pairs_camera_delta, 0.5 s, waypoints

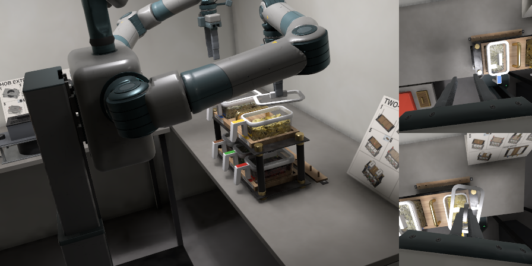R 257 -136 1443, 13 91 39, 4 38 -92, 13. L 57 -314 1792, 12 92 38, 33 32 -89, 50. Base. Camera 820, -12 -91 -39

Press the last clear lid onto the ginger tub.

R: position x=-31 y=+37 z=+44 rotation rx=-1.7 ry=-15.1 rz=-6.4 grip=-11 | L: position x=-2 y=-2 z=+5 rotation rx=+0.5 ry=-0.1 rz=+0.2 | base forward=+0 left=+0 turn_left=+0.0
